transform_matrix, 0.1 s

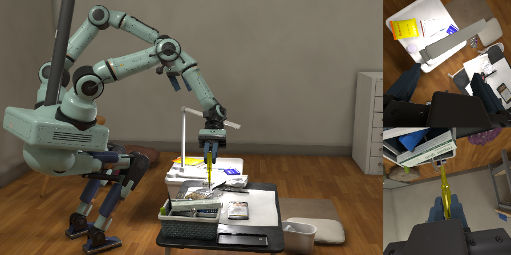R 161 -622 491, -62 -60 -50, 68 -73 2, 15. L 443 -87 655, 40 -11 -91, -2 -99 11, 94. Camera -751 -1735 914, 59 78 -21, 80 -60 -1
right matrix: 0.378 0.683 -0.625 0.161 0.329 -0.730 -0.599 -0.622 -0.865 0.021 -0.501 0.491; gripper: 0.015
left matrix: 0.914 -0.020 0.405 0.443 0.025 -0.994 -0.106 -0.087 0.405 0.107 -0.908 0.655; gripper: 0.094

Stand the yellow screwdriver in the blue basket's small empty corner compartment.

right matrix: 0.378 0.683 -0.625 0.153 0.329 -0.730 -0.599 -0.630 -0.865 0.021 -0.501 0.490; gripper: 0.000
